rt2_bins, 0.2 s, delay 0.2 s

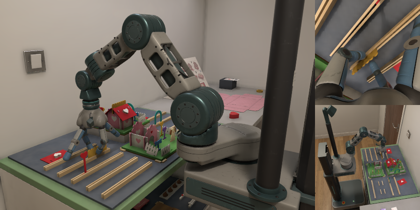R 547 151 48, -1 0 -100, 100 -1 -1, 20, tips 0 -20 157, 124 0 138, 0 20 157, -124 0 138. Base. Camera -152 761 470, 54 -80 -27, -83 -56 0

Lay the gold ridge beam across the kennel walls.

0 127 128 127 128 128 128 222 128 128 128 128 128 128 128 128 128 128 128 128 128 128 128
